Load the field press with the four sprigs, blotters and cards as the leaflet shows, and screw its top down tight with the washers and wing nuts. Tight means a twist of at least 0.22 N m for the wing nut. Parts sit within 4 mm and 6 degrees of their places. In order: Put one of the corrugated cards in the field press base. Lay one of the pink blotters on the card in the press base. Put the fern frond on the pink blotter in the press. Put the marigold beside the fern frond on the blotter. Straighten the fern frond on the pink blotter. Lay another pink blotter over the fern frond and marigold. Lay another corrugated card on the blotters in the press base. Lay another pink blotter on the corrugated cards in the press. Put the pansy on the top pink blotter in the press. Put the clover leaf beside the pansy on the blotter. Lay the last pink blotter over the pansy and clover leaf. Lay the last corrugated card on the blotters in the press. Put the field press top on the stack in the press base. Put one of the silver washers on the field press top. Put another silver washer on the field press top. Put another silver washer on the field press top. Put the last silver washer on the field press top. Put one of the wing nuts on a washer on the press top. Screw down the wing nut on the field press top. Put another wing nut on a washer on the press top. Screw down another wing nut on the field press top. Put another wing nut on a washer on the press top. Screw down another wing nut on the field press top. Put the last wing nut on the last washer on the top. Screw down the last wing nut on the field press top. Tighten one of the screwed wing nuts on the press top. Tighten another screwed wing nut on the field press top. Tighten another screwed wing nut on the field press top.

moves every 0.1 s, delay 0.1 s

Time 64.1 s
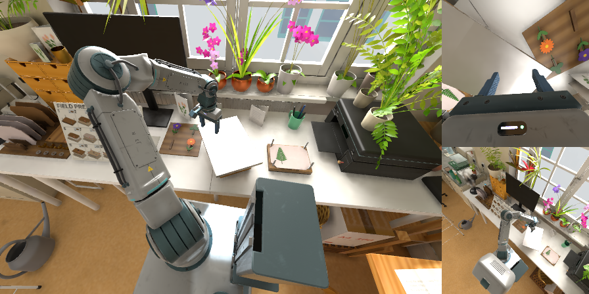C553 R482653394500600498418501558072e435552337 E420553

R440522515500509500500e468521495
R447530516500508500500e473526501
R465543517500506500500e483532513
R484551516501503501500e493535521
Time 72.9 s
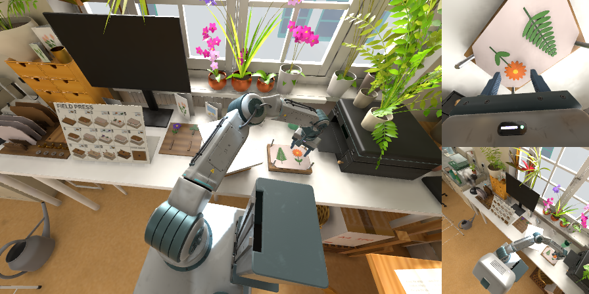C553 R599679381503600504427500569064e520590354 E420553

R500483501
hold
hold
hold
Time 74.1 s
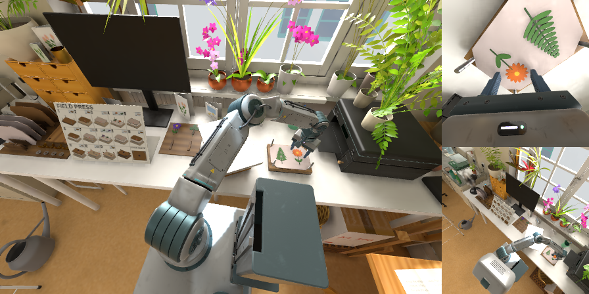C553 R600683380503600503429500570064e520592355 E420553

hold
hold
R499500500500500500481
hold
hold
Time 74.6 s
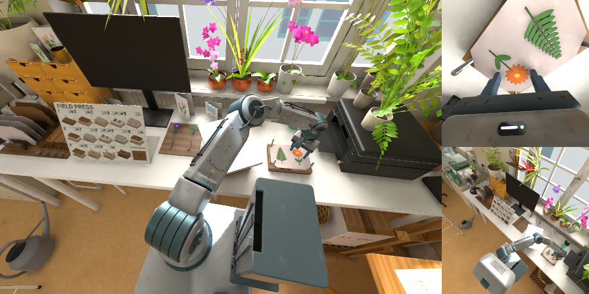C553 R600684380504600503429500570053e520593355 E420553

R500500500500500500493
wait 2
R498500502500497499500
R497500503500494499500
R497501503500495500500
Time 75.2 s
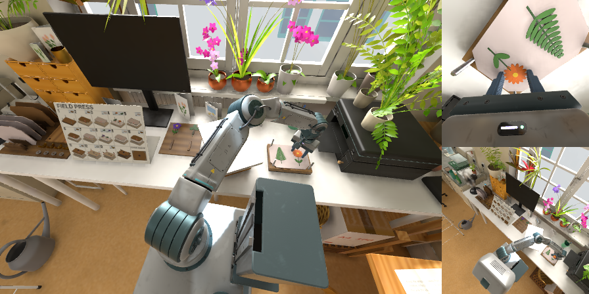C553 R599684380504600503428501569049e520592355 E420553

hold
hold
R500501500500500500515
hold
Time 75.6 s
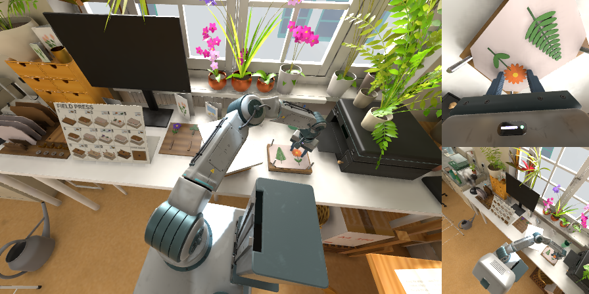C553 R599684381504600503425501566049e520592355 E420553

hold
hold
R499498500
R499488500
R500475500
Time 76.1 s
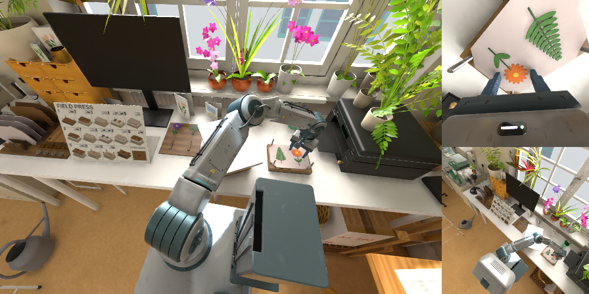C553 R598684381503600503425500566064e520592355 E420553

R500469500
R500472500
R500484500
Re497500501
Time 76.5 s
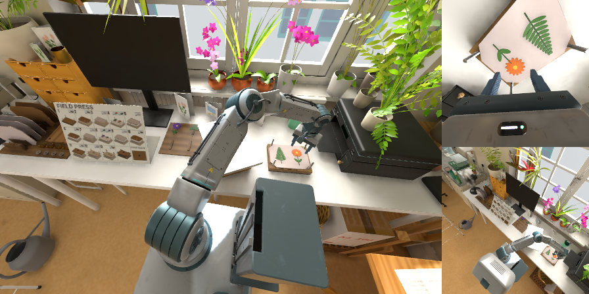C553 R598673381504600503425501566064e518586354 E420553

hold
hold
hold
R492499497499494500505
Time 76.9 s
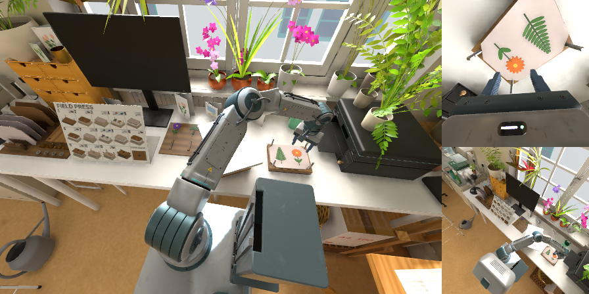C553 R599672381504600503425501566064e517586354 E420553

R483499494498487500500
R472499490498479501500
R467499487497474501500
R464499486497472501500
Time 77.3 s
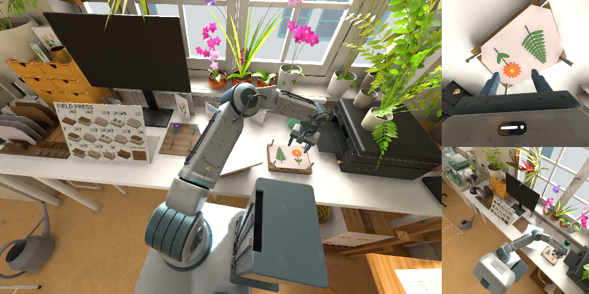C553 R592672379503600502415501552069e513581355 E420553

R465499486497472502500
R472499488497478502500
R480499492498484501500e487489499
R489500496499492501500
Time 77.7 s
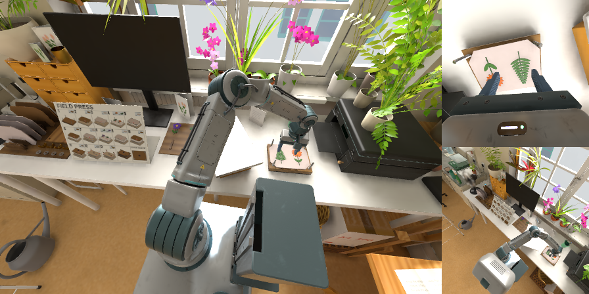C553 R579671373501600499401501517069e505571354 E420553

hold
R500500499
hold
hold
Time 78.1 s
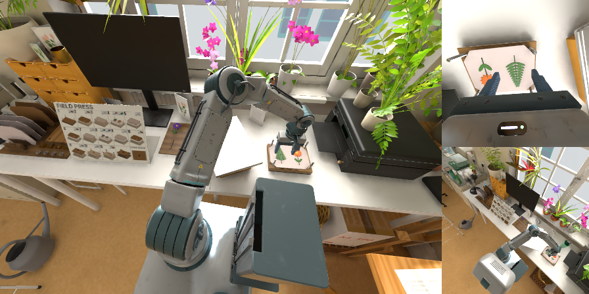C553 R576671372500600498401500510069e503570354 E420553

hold
R500509500
R500519500500499500500
R500525501
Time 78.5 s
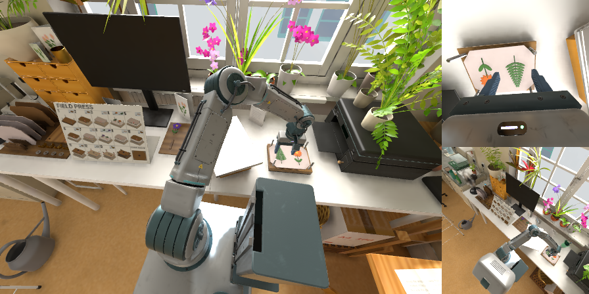C553 R576672372500600498401500510069e503570354 E420553

R499523502
R499520501
R500515500
R501508499
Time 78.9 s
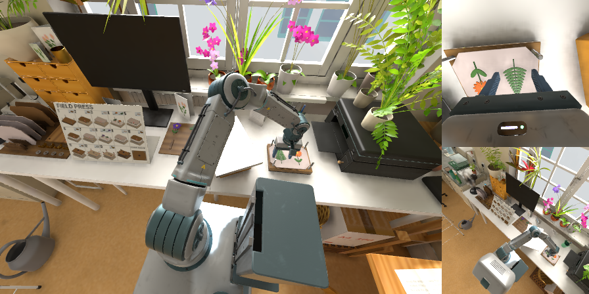C553 R576683372500600498400500509069e506576356 E420553

hold
R499500500
R499500500500500500479
hold
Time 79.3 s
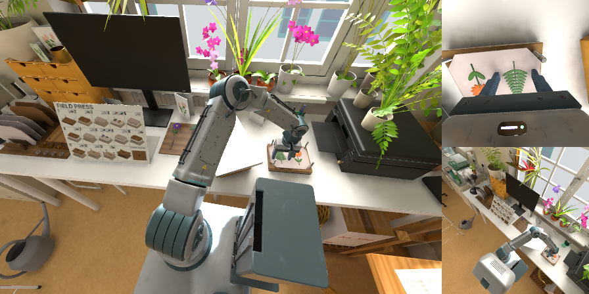C553 R576684372500600498400500509069e506576356 E420553

hold
hold
hold
R500500500500500500493
R500500500500500500504
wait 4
R500498500
R501497500
R502498498
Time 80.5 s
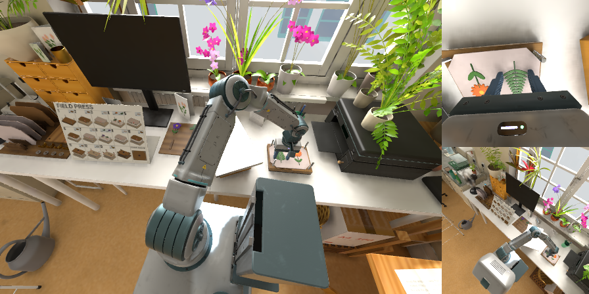C553 R576684372500600498400500509053e506576356 E420553

R504500497500499500500
R503501497
R501501499
hold
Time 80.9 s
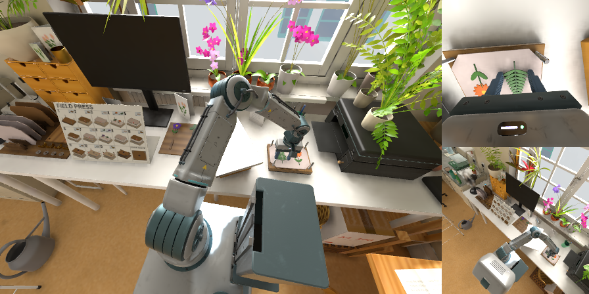C553 R577683371500600498400500508053e507576356 E420553

hold
hold
R500500500500500500515
hold
hold
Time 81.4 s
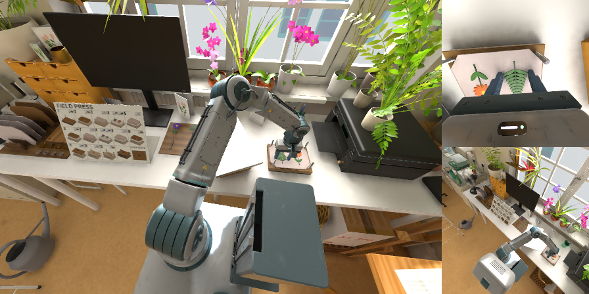C553 R577684371500600498400500508067e507576356 E420553

hold
R499493500
R499480500
R499471500e490485497
R500471499
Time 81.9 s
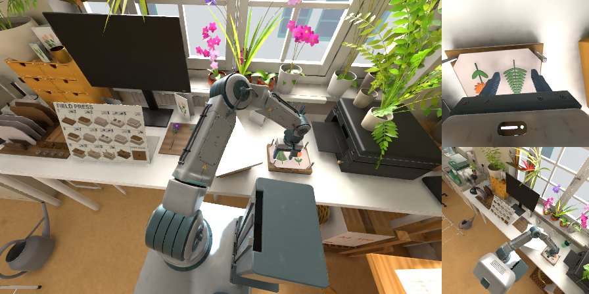C553 R577680371500600498400500508068e506574355 E420553

R500479500
R500490500
hold
R500500500
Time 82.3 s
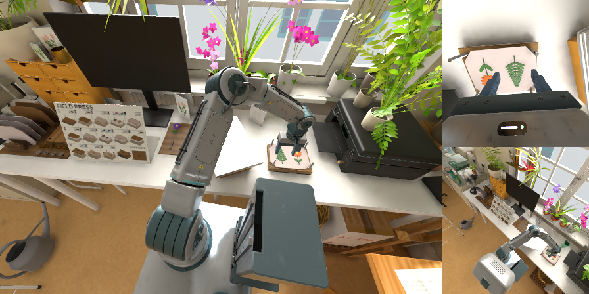C553 R577672371500600498400500508068e504570354 E420553

hold
hold
R495488500500499500500
R487476499500496500460
R469472498500490499460
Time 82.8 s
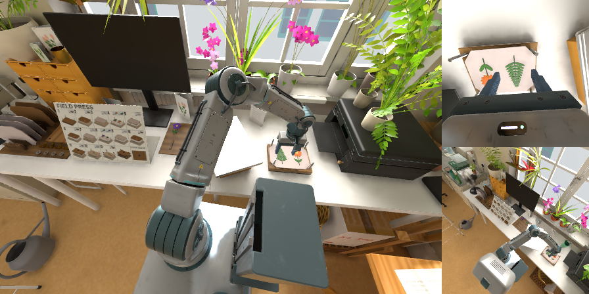C553 R576670371500600498400500508068e503569353 E420553

R451476497500484500464
R439478497500480500500e454463484
R436479496500479500500
R434482496499480500500
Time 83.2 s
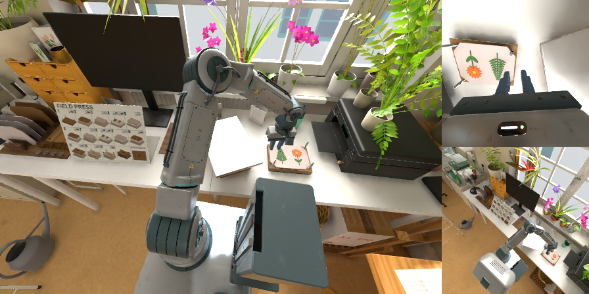C553 R559660370501600499401501488024e489554348 E420553

R433485496499480500500
R433489495499481500500
R434491494500481501500e464475469
R433492494500482501500
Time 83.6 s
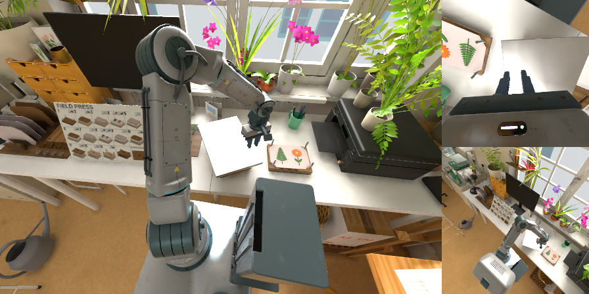C553 R532653368502600499408501460024e471541336 E420553

R431493494499482501500
R430493495499482500500
R431493497500482500500
R433492496500482500500
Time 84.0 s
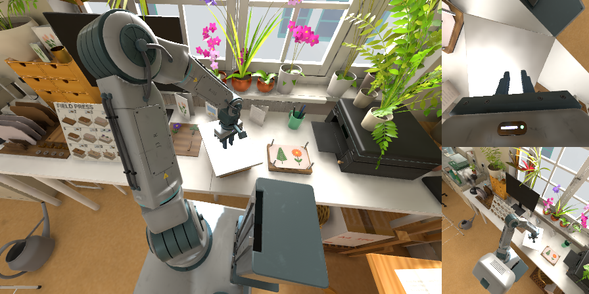C553 R504650366502600499422501438024e458532322 E420553

R435492495499482501500e482489468
R434492495499482501500e484492471
R433494495500482500500e486493474
R432493495500482500500e488494476
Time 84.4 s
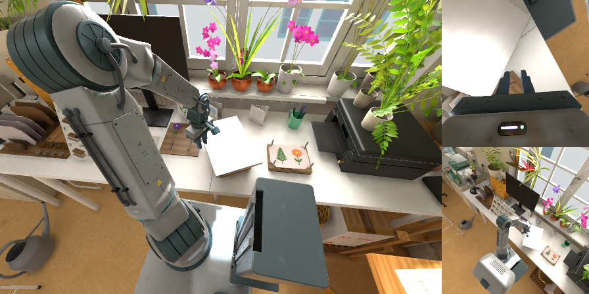C553 R477647364502600499440501420024e451527308 E420553

R432492495500482501500e488497480
R432492496500482501500
R434492496500482501500
R434492497500483500500
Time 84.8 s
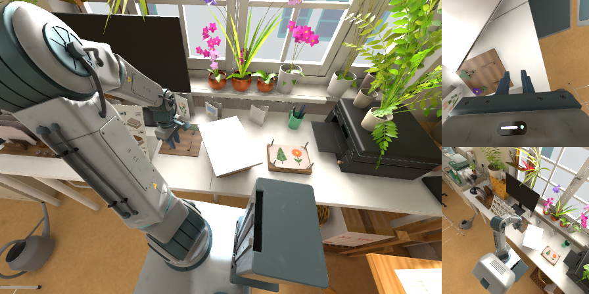C553 R449644363502600500463501407024e445526299 E420553

R437493497499484500500
R450494497499487500500
R467496497500491501500
R485498498
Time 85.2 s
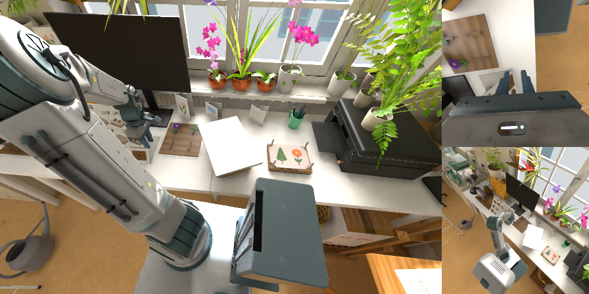C553 R424641361503600500485500401024e439527296 E420553

hold
R499500501
hold
hold
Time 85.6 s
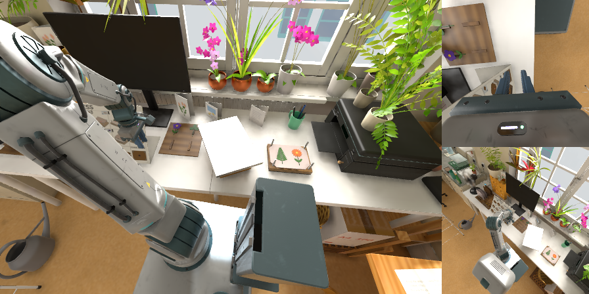C553 R420640361502600500489501401024e438527296 E420553

B504500500
B512500500
B521500500
B529500500
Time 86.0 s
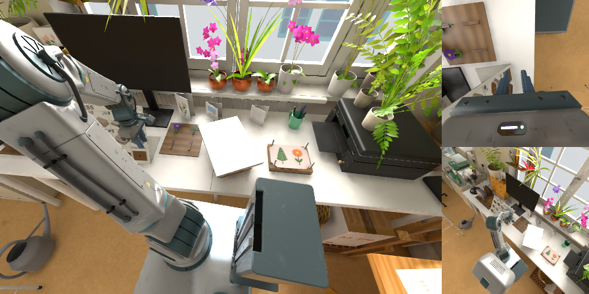C553 R420640361502600500489501401024e437527296 E420553

B537500500
R500500500 B545500500
B552500500
B558500500
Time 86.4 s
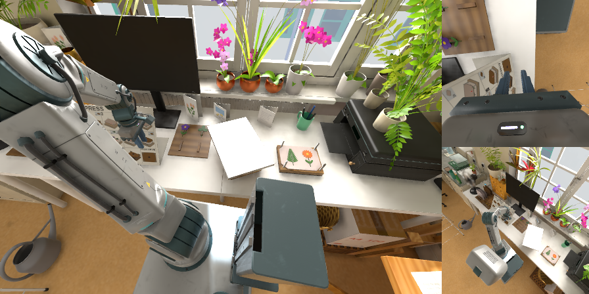C553 R420640361502600500489501401024e438527296 E420553

B562500500
B567500500
B570500500
B573500499
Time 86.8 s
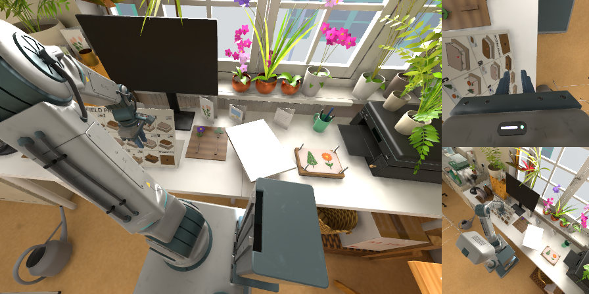C553 R420640361502600500489501401024e438527296 E420553

B574500499
B575500499
B573500499
B571500499
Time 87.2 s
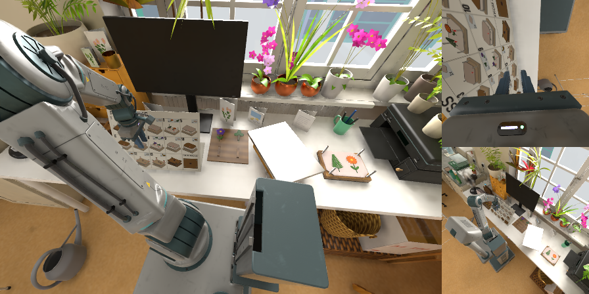C553 R420640361502600500489501401024e438527296 E420553

B568500499
B565500499
B560500499
B554500500
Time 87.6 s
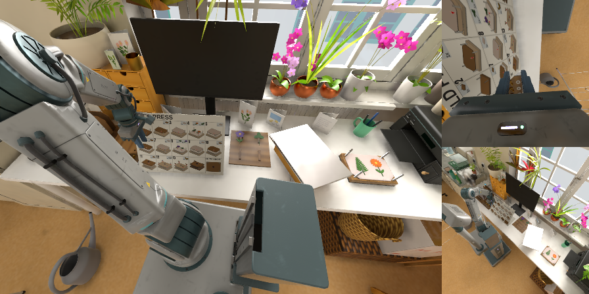C553 R420640361502600500489501401024e438527296 E420553

B548500500
B540500500
B532500500
B524500500
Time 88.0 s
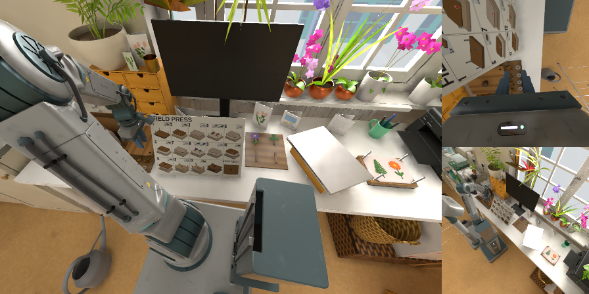C553 R420640361502600500489501401024e439527296 E420553

B516500500
hold
hold
hold
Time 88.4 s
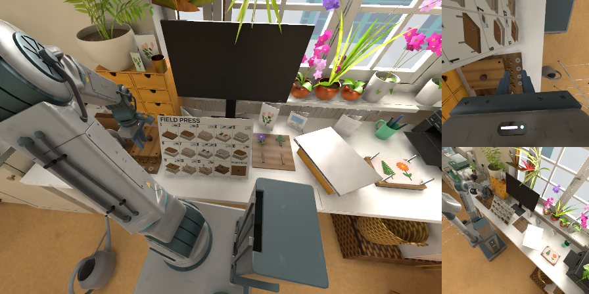C553 R420640361502600500489501401024e438527296 E420553

R486501504 B501500500
R469503508
R449505513
R438506516500499500500
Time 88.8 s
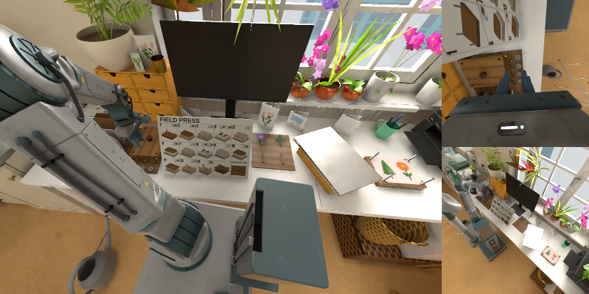C553 R414641363502600500489501401024e434529297 E420553

R432506518
R430506517e459531511
R430505515
R430504515500499501500
